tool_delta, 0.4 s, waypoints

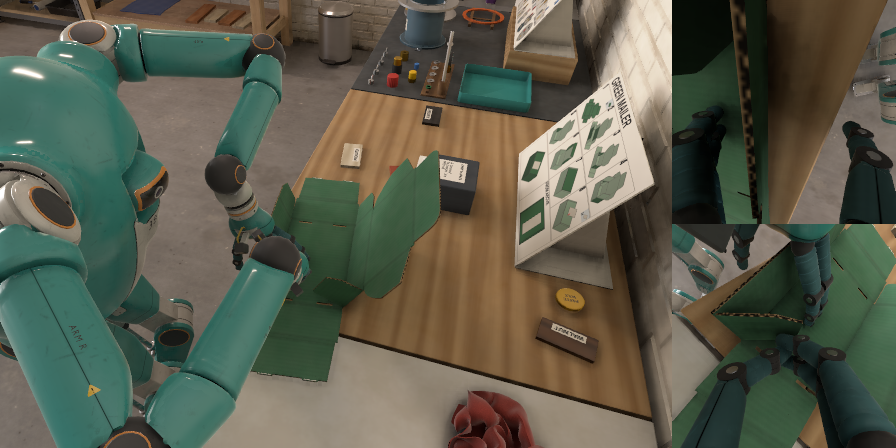R -80 694 564, -1 84 54, 78 -34 53, 0, tips 0 0 142, 12 -1 144, -12 -1 144. L -127 747 653, 27 96 -4, -95 27 14, 126, tips 0 75 145, 12 -74 146, -12 -74 147. Base. Camera 742, 1 70 72, 100 -1 0

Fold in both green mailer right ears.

R512502512502506477501t500515490i500486492m500487492 L498504508495499499491t500501500i500509503m500510504 B500500500
